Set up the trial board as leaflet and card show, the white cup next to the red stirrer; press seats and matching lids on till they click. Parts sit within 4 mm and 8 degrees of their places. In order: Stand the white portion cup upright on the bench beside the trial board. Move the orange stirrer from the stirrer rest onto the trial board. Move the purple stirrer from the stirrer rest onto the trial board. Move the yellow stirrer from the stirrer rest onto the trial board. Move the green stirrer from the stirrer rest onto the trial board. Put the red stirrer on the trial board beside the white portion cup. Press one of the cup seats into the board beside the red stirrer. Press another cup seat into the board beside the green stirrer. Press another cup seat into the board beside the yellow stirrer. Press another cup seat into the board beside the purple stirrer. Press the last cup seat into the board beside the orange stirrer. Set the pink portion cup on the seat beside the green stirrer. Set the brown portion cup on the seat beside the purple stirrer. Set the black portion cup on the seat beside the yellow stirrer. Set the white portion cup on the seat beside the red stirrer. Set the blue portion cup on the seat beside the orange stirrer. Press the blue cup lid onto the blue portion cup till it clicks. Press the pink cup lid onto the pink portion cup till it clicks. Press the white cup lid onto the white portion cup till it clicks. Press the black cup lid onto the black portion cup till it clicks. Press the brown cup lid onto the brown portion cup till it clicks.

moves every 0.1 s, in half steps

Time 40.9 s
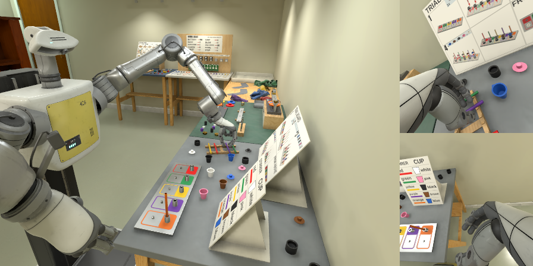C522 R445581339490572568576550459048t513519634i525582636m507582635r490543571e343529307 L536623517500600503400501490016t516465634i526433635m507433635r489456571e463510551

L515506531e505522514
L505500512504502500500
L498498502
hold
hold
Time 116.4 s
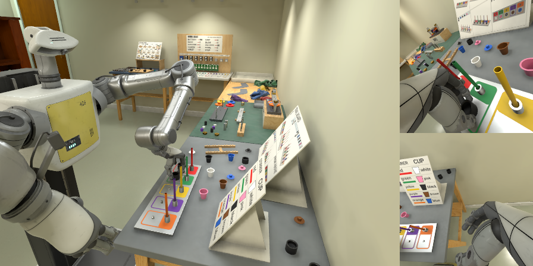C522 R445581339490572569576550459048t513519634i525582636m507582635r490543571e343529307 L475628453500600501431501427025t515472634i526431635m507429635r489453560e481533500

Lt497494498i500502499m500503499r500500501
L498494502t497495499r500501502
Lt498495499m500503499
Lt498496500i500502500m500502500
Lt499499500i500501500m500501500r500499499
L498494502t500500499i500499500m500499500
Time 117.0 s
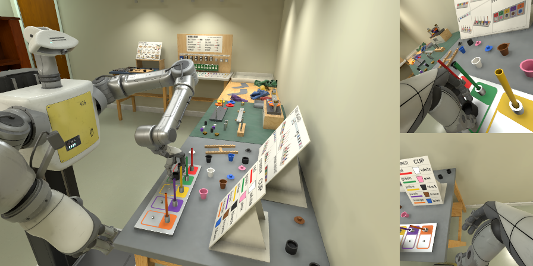C522 R445581339490572569576550459048t513519634i525582636m507582635r490543571e343529307 L475627453500600501431501427027t515473634i526431635m507428636r489454562e481532500

L498494502
L498490504t500501500i500499500
L498470504t500501500i500498500m500499500
L498444506t499503500i500497500m500497500
L500414504t499506500i500491500m500492500r500501503
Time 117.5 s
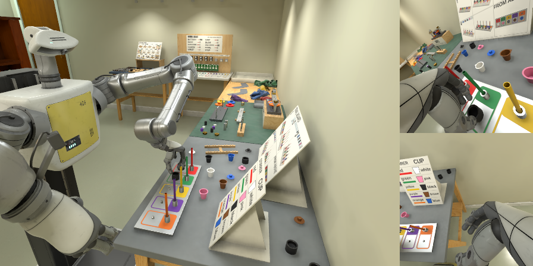C522 R445581339490572569576550459048t513519634i525582636m507582635r490543571e343529307 L474619453500600501431501427032t514475634i526427635m507425636r489453561e480528502

L502396504t499507500i500490500m500492499r500502506
L512390507t499504500r500503507
L527394515r500501505e474434543
L551416526r500501504
L574444537
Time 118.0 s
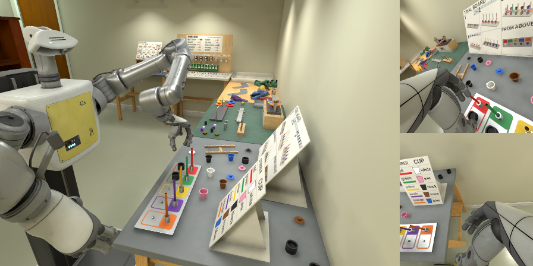C522 R445581339490572569576550459048t513519634i525582636m507582635r490543571e343529307 L482594456500600501431501427046t514480634i526418635m507418635r489456570e474512513

L590472546
L598488548r500500501
L602496549
L604498549
L604502551
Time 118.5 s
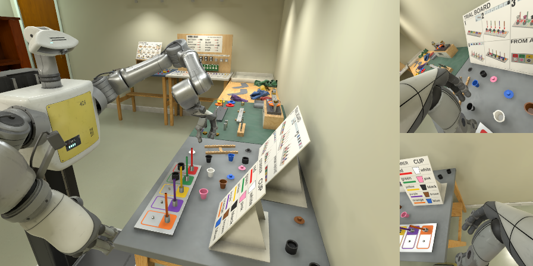C522 R445581339490572569576550459048t513519634i525582636m507582635r490543571e343529307 L508591468499600501431500427046t514480634i526418635m507418635r489457571e473513528

L602506551
L600516552
L600526552
L596542550
L590556548
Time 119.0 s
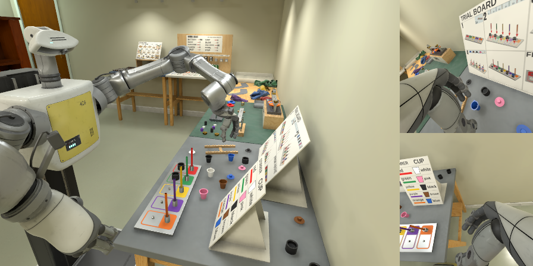C522 R445581339490572568576550459048t513519634i525582636m507582635r490543571e343529307 L531596479498600501431500427046t514480634i526418635m507418635r489457571e475521534

L582570540e518546491
L574576533
L567582531
L561582531
L549570528
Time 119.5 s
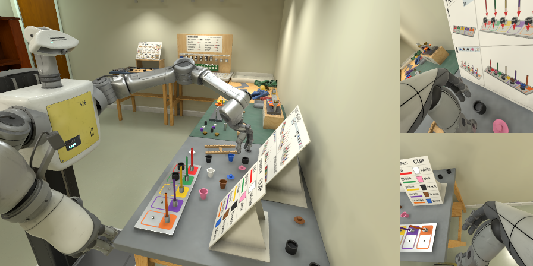C522 R445581339490572568576550459048t513519634i525582636m507582635r490543571e343529307 L551615488498600502431500427046t514480634i526418635m507418635r489457571e480534531

L533550521
L517526511
L504510506
hold
hold
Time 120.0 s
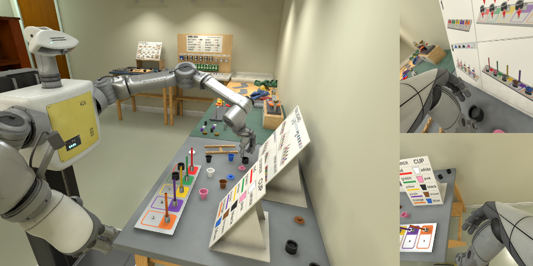C522 R445581339490572569576550459048t513519634i525582636m507582635r490543571e343529308 L555622491500600501431501427046t514480634i526418635m507418635r489457571e481539530

L496520502498500498500
L496540504
L496546506
L498536504
L498520502
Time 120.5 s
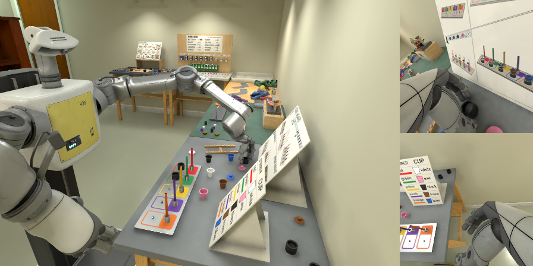C522 R445581339490572569576550459048t513519634i525582636m507582635r490543571e343529307 L555631491500600501431501427046t514480634i526418635m507418635r489457571e482543530

hold
hold
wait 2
L498498504
hold
L498498504
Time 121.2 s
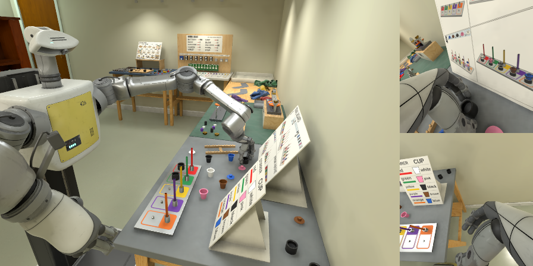C522 R445581339490572569576550459048t513519634i525582636m507582635r490543571e343529307 L555631492500600501431501427046t514480634i526418635m507418635r489457571e482544530

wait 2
Lt500499500i500502500m499501500
Lt501496500i500505500m499504500
Lt501492500i500508500m500508500
Lt502490501i500510500m500510501
Li500505500m500504500
Lt500498500i499504500m500504500
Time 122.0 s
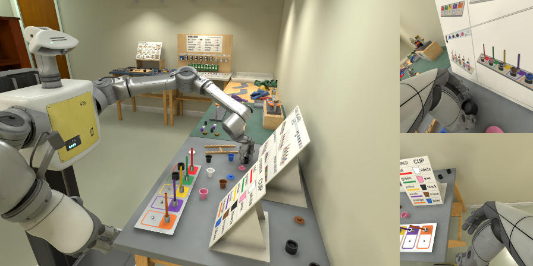C522 R445581339490572569576550459048t513519634i525582636m507582635r490543571e343529307 L555631492500600501431501427028t515472635i526428636m507428636r489457571e482544530

Lt500494498i499504499m500504499
Lt502480494i498511497m500511497r500500497
L496494500t503468488i498516495m499515494
L490474496t503472490i498514495m499513494r500500497
L479448489t502477492i498513496m499511495r500500497
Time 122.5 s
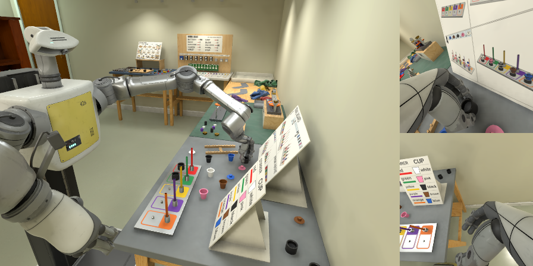C522 R445581339490572569576550459048t513519634i525582636m507582635r490543571e343529307 L555630491500600501431501427023t515469633i526429635m506430635r489456568e481542530

L461428478t501485496i499510497m500507497r500500497
L442422467t500486496i499509498m500507498r500500497
L434418461t500485496r500499497
L434416457t500485496r500499497
L430416457t500486497m500507498r500499497
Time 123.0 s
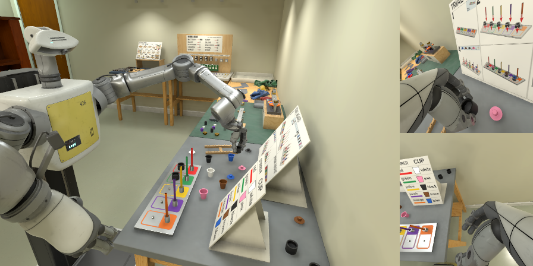C522 R445581339490572569576550459048t513519634i525582636m507582635r490543571e343529307 L541610483501600500431501427024t515470634i526429635m506430635r489456563e478529532

L426418455t500487497i498508498m500506498
L418432450t500488497i498507498m500505498r500499498
L409448442t500489497i499506498m500504498
L403464438t500489498i499506499r500498499
L401474436t500490498e498472452
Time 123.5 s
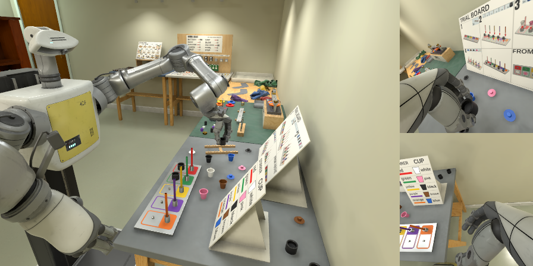C522 R445581339490572569576550459048t513519634i525582636m507582635r490543571e343529307 L520595469501600500431501427025t515471634i526429635m506430635r489454560e475518528

L399488436t500487497
L399498436t500488497
L399504436t499490497m501504499
L401502434t499491498i499505498m501503499
L401500432t499492498
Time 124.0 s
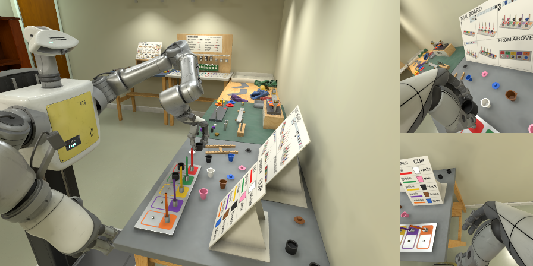C522 R445581339490572569576550459048t513519634i525582636m507582635r490543571e343529307 L495594452501600500431501427025t515471634i526429636m507430635r489453560e475514514

L401498432t499491498e488482408
L403508434t499488497i499506499m500505499e480474403
L407522440t500486496i499507498m499506498e480488403
L420550452t500485496i499508498e494524414
L440578465t499486497e505550426
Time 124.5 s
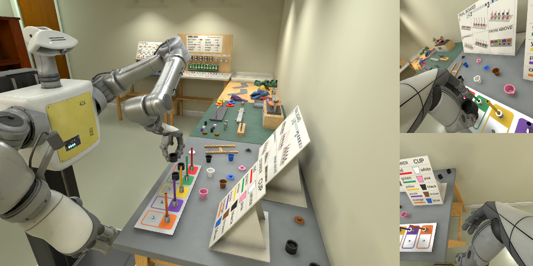C522 R445581339490572569576550459048t513519634i525582636m507582635r490543571e343529307 L472599436501600501431502427024t515470634i526429635m506430635r489453560e472512491

L467600481t499487497
L488606493500500502500t499487497i499507498
L496586500t499488497m500505498
L498560504t499489497
L498530504t499489497i499506498m500504498
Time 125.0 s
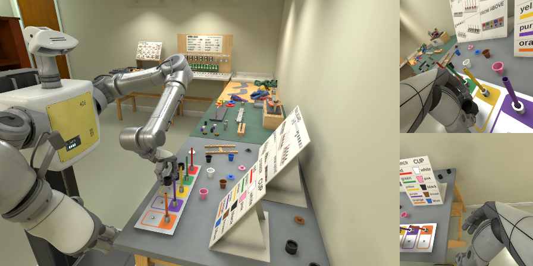C522 R445581339490572568576550459048t513519634i525582636m507582635r490543571e343529307 L468621433500600501431501427024t515471634i526429635m506430635r489453560e475527481

Lt499489498m500504499
Lt499488497
Lt499486496i499507498m500505498
L500500504t499486496
L504508506498500500500t499487496
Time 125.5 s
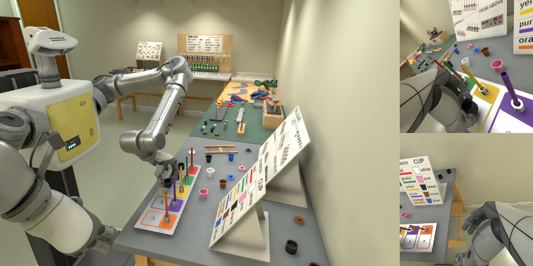C522 R445581339490572569576550459048t513519634i525582636m507582635r490543571e343529307 L468623433500600501431501427024t515470634i526429635m506430635r489453560e475528481

L508514508496500500500t499486496
L506510508t499485496i498508498m500506498
Lt499484496i498509498
Lt499483496m500507498
Lt498489498i499507499m500504499
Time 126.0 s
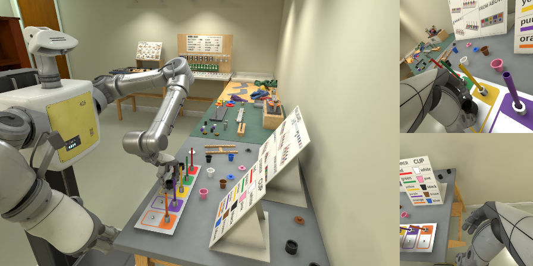C522 R445581339490572569576550459048t513519634i525582636m507582635r490543571e343529307 L469625434500600499431500427024t515470634i526429635m506430635r489453560e476529482

L498500502500500498500t498490498
L498504500t498491498i499506499
L498508498502500496500t498493498i499505499m501503499
L498512500t497494498i499504498m501502499r500501501
L498514502t498495499i500503499m500501500
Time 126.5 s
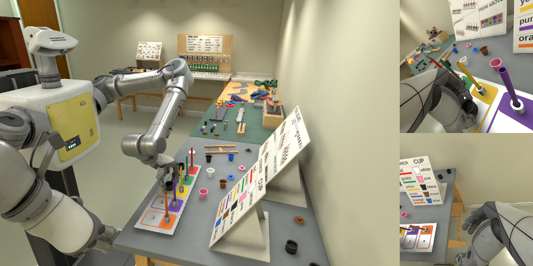C522 R445581339490572569576550459048t513519634i525582636m507582635r490543571e343529307 L469627434502600500431502427025t515471634i526429636m507430635r489453560e476530480

L500514504t498495499r500501502
L500512502t498491498i499504499m500503499
L500508502t498489498i499505499
Lt498488497m500504499r500500499
Lt499486496i499506498m500505498r500499498
Lt499486496i499507498
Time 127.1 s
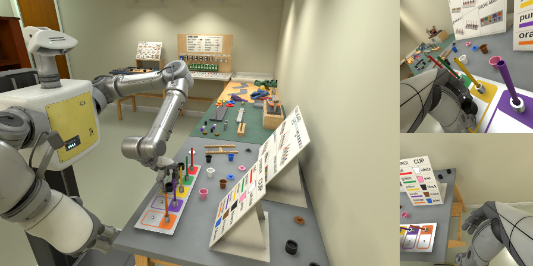C522 R445581339490572569576550459048t513519634i525582636m507582635r490543571e343529307 L469629434502600500431502427025t515471634i526430635m507430635r489454562e476532480

Lt498488497i499506499m500504499
L500500502t498490498i499504499m500503499
L502496502t498492498m500502500
L502492502t498493499i499503500m500502500
L502488502t498494499m500501500r500501501
Lt498494499i500502500
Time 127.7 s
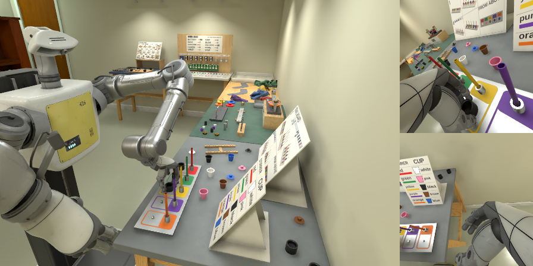C522 R445581339490572569576550459048t513519634i525582636m507582635r490543571e343529307 L470628434502600500431502427026t515472634i525430636m507430636r489454561e476531480

Lt498494498i500502499r500501502
Lt498494498r500501502
Lt498494498i500501499
R498498504500502500500t500501500 Lt499496500
R502496506496512500500 L500496504t499499500m500501500
R508494508492524500500 Lt500501500i500500501m500499500r500499499
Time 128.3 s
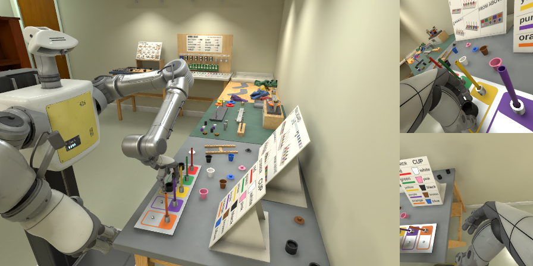C522 R446581339492573568575550456047t513519634i525582636m507582635r490543571e343529308 L470627434502600500431502427027t515473635i526431635m507430636r489455563e476531480

R514492509488532501500 L498496502i500499501
R517492511488536503500 L498492502i500498500m500498500
R517492513488538503500 L498470504496502500500t500501500i500498500m500498500
R517494513486538503500 L500444506494504500500t500503500i500496500m500496500
R517494515486538503500 L496416504490508500500t499506500i500492500m500492500r500501503
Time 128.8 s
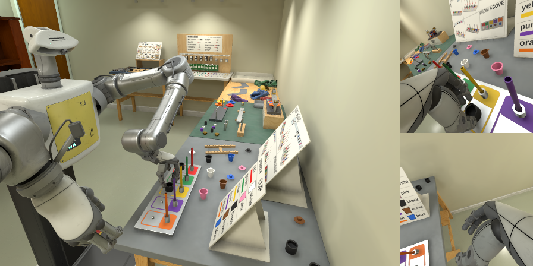C522 R451580341511579560556545430047t513520634i525582636m507582635r490543571e345529307 L470622434502600498431500428032t514475634i526428636m507427636r489454562e476526483

R517494515486538503500 L494394500486512501500t499507500i500490500m500491500r500501505
R519494513486538503500 L494388504482514501500t499504500r500502507
R521494513486538505500 L496390510482516503500t500501500r500501505
R523494515488538505500e572512493 L499388516482516503500r500501504e480434585
R523494517488538507500e578512495 L503384524482516503500
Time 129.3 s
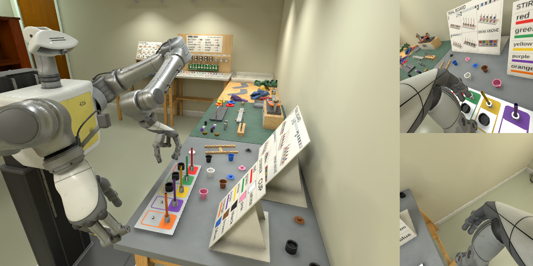C522 R457579343527585545528538412047t513520634i525582636m507582635r490543571e357532305 L469594435500599484422490438047t513481634i526418636m507418636r489456570e472508502

R521496517488538507500e584508500 L508394546480516503500
R521496517488538507500e590512504 L517414569480518505500
R521496517488538509500e592512508 L524446595480518507500
R521498517488538511500e593510512 L529472611480516507500
R523500515490538510500 L527492617482514507500
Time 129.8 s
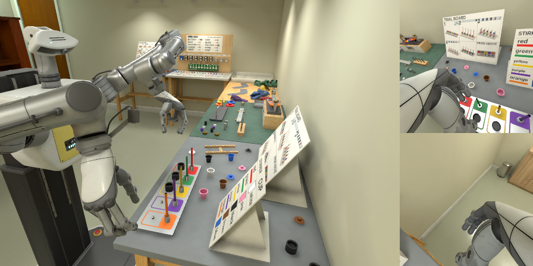C522 R462578345534590528497530405047t513520634i525582636m507582635r490543571e378534306 L473576450493595469415478452046t513481634i526418636m507418636r489457571e465505541

R523500513491538512500e589496524 L523500613484514507500
R521500513493540512500e583480530 L521500613484514507500
R521500513495540512500e578472535 L519498617484514507500
R521502513495538512500e570468537 L521498621484514507500
R521504513497538514500e566466539 L521502619484514507500
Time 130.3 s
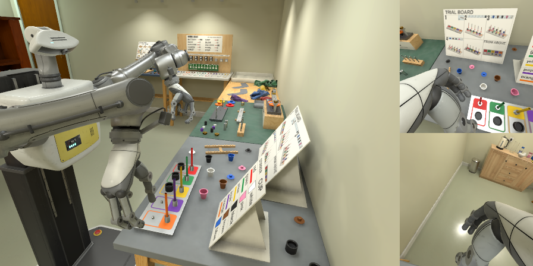C522 R468579347531594511462523410047t513520634i525582636m507582635r490543571e397529313 L479575478483589457411467467046t513481634i526418636m507418636r489457571e443518580

R521504511497538514500e562466541 L523504615484514507500
R522504509499538512500e558468543 L525506613484514509500
R524504507499538512500e556470546 L527510613484514509500
R526504507499538512500e556472548 L529514613484514509500
R524506507499536512500e552474548 L529518611486514509500
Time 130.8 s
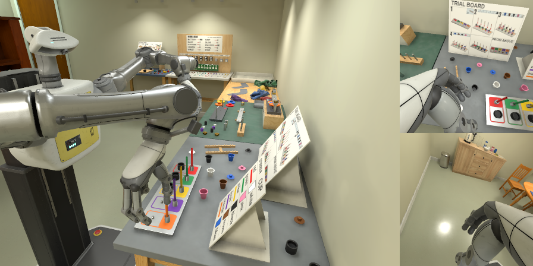C522 R475581349520598499429514431047t513520634i525582636m507582635r490543571e411520324 L486577510470579447411456486046t513481634i526418636m507418636r489457571e418526598

R522508507501536512500e548478548 L525520607486514509500
R522508507503538512500e548482550 L518516585490512506500
R522506507503538512500e548486550 L511510560492508504500
R522506505501538512500e548490552 L503504528
R522508505501536512500e548496552 L498500508
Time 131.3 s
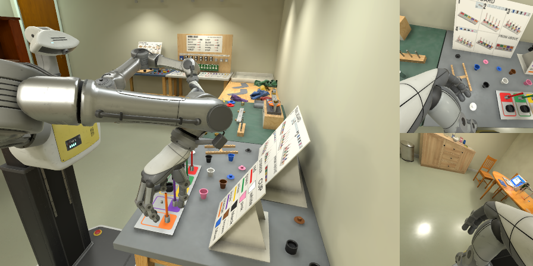C522 R481583351507600495409505458047t513520634i525582636m507582635r490543571e423515337 L491581530461572443413450497046t513481634i526418636m507418636r489457571e411528600

R520506505502532510500e542500546
R516504503502524506500e534502537
R508502502500514504500e521502525
R500500500e511504512
hold
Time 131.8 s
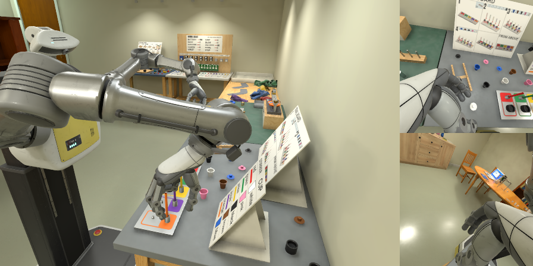C522 R484584352500600494403499476047t513520634i525582636m507582635r490543571e429515344 L491581530461572443413450497046t513481634i526418636m507418636r489457571e411528600

hold
hold
hold
R498500498 L498498496
R498500496
L496498496
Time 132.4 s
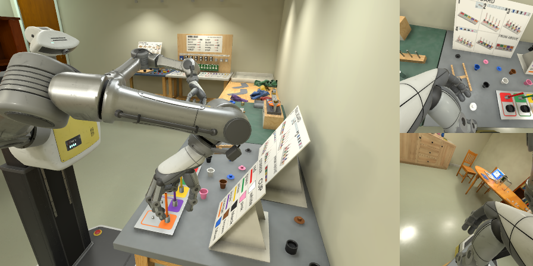C522 R484584352500600494403499475047t513520634i525582636m507582635r490543571e429515344 L490581529461572443413450497046t513481634i526418636m507418636r489457571e411528600

hold
R496498498
L498498498
R496496498 L498494498
R496486498e504490502 L498486498e510488498
R498472498e504476502 L498470498e508472498
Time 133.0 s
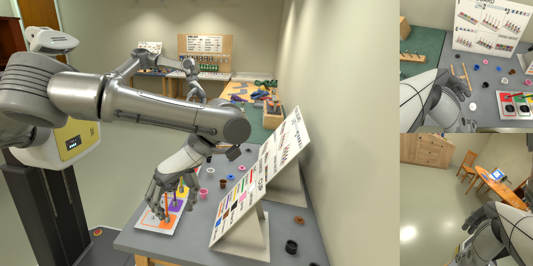C522 R484584351500600494403499476047t513520634i525582636m507582635r490543571e429514344 L490581529461572443413450497046t513481634i526418636m507418636r489457571e411527600

R498456498e504462504 L496454498500502500500e508458498
R496446500e504456504 L496444498e508454498
R496442500e502454504 L498442498e508454498
R496450498e504458504 L498448498e506456498
R498456498e504460504 L498454498e506458498
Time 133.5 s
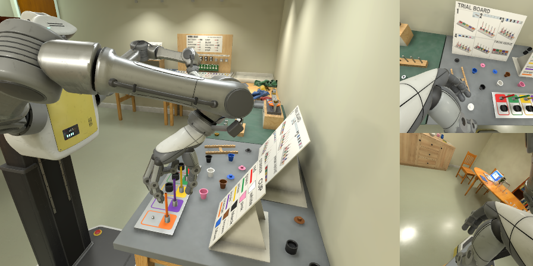C522 R484570352500600494403499475047t513520634i525582636m507582635r490543571e429503344 L490567529460572444413450498046t513481634i526418636m507418636r489457571e411516600

R498458498e506462504 L498458498e506458498
R498456498e504462504 L498456498e506456498
R496456498e504460502 L496454498e506456498
R496456498e504460502 L496454498e506456498
R496456500e504460504 L496456498e506456498
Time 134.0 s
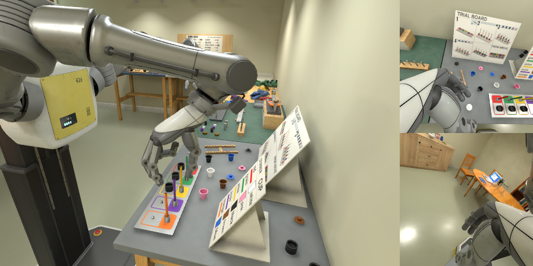C522 R484559351500600494403499475047t513520634i525582636m507582635r490543571e429491344 L490556529460572444413450498046t513481634i526418636m507418636r489457571e411505600

R498464498e506464502 L498464498e506458498
R498478498e508474502 L498476498e508466498
hold
hold
hold
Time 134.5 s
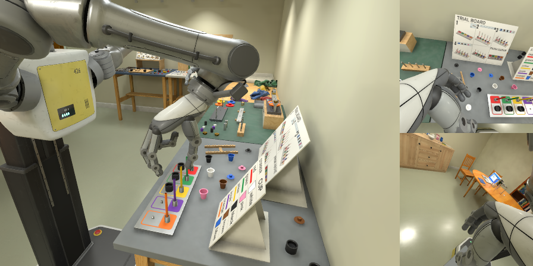C522 R484555351500600494403499475047t513520634i525582636m507582635r490543571e429486344 L490552529460572444413450498046t513481634i526418636m507418636r489457571e411498600

L496496500
hold
B500499501
B500494505
B500488511
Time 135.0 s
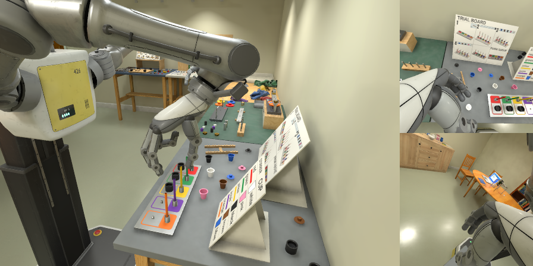C522 R484555352500600494403499475047t513520634i525582636m507582635r490543571e429486343 L490552530460572444413450497046t513481634i526418636m507418636r489457571e410498600

B500480518
B499473524
L496496494 B499466531
B500460537
B501454542
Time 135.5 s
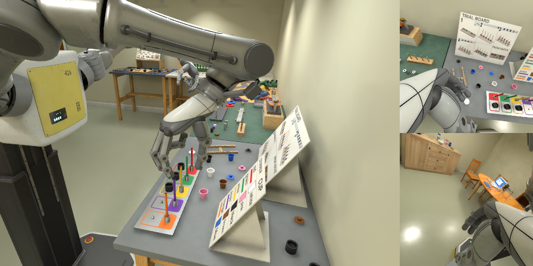C522 R490555350501600495406499466047t513520634i525582636m507582635r490543571e436486337 L479551527466572440414450489046t513481634i526418636m507418636r489457571e394498590

B501448548
B501443552
B501438557
B501434561
B501430564
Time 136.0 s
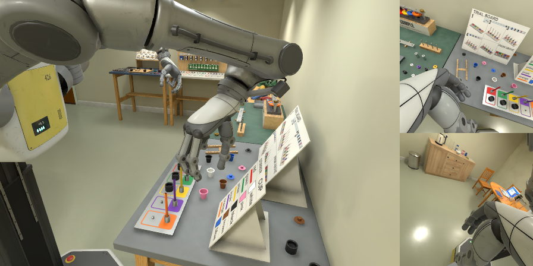C522 R504555349502600495414499449047t513520634i525582636m507582635r490543571e453486326 L459552521478572435418450473046t513481634i526418636m507418636r489457571e363498567

B502427566
B502425569
B502424570
B502423571
B503423571
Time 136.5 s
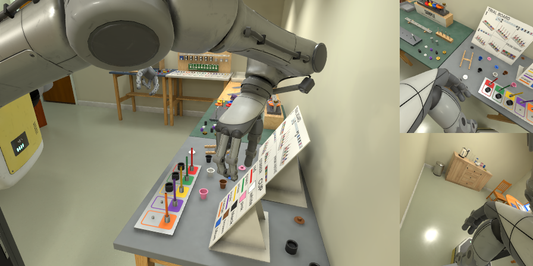C522 R520555351503600495429499430047t513520634i525582636m507582635r490543571e477486317 L435552508494572431427450454046t513481634i526418636m507418636r489457571e331498528

B503423571
B502424570
B502426567
B502429565
R498498498 B502432562
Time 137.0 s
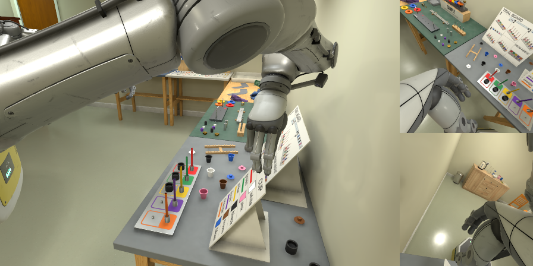C522 R536555358504600496448499414047t513520634i525582636m507582635r490543571e502486314 L415551488511572432440450437046t513481634i526418636m507418636r489457571e309498483

B501437559
B501441555
B501446550
B500451544
B500457539
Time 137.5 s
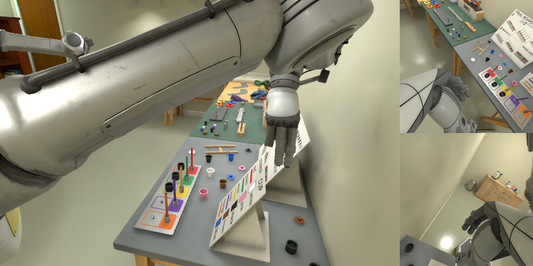C522 R547555365505600497465499406047t513520634i525582636m507582635r490543571e522486316 L404551471524572435453450427046t513481634i526418636m507418636r489457571e300498446

B500463534
B500469528
B499477521
B500484515
B500491508
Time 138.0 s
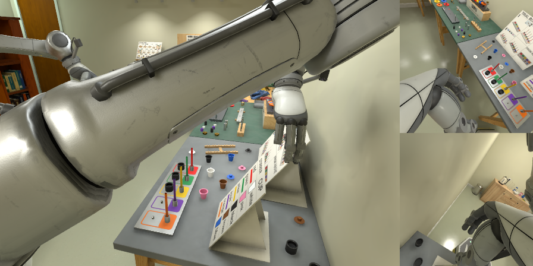C522 R552555369505600498474499403047t513520634i525582636m507582635r490543571e531486318 L399551461530572438460450423046t513481634i526418636m507418636r489457571e298498427

hold
hold
hold
hold
hold
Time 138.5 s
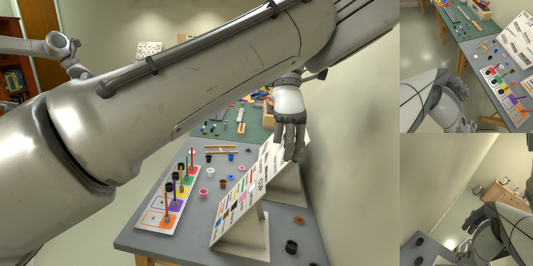C522 R551554370505600497475499403047t513520634i525582636m507582635r490543571e532485318 L399552461530572438460450423046t513481634i526418636m507418636r489457571e298498426

hold
R520512491
R542528488500502502500
R561546487
R568560489502502502500
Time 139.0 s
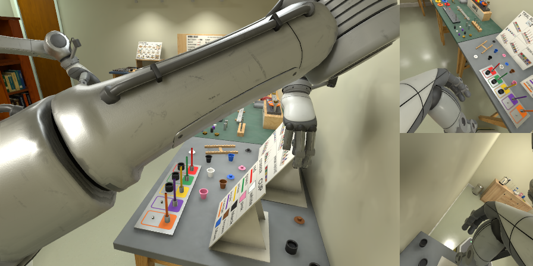C522 R559560369504600497474498404047t513520634i525582636m507582635r490543571e533490319 L399552461530572438460450423046t513481634i526418636m507418636r489457571e299498426

R550580492
R526596495
R508602496
R502602494
R498602492
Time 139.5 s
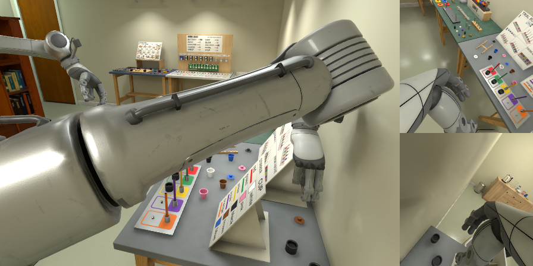C522 R566584368503600498473499404047t513520634i525582636m507582635r490543571e537505322 L399552461530572438460450423046t513481634i526418636m507418636r489457571e298498426

R498604492
R500604494e499562520
R500606496
R498604498
R496598496
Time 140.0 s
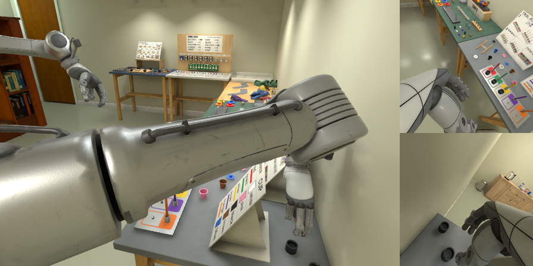C522 R566611367503600498473499404047t513520634i525582636m507582635r490543571e537522327 L399552461530572438460450423046t513481634i526418636m507418636r489457571e298498426

R498574496
R498552498
R498526498
hold
hold
